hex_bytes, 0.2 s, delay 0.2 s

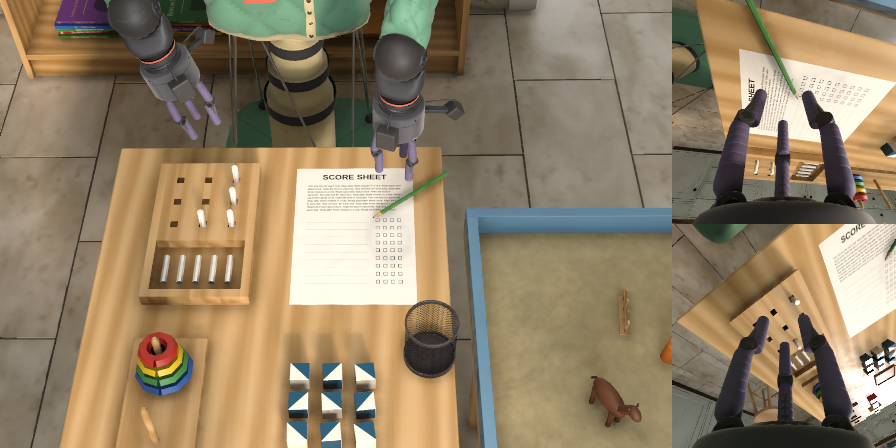R -266 1199 1171, 28 96 -1, 96 -28 -2, 40. L 65 1253 1114, 0 100 0, 61 0 -79, 47. Camera 1357, -2 79 62, 100 3 0

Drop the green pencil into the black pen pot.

82A7908767BC7F17FDA6B7FC7FA8F381A7EE808894
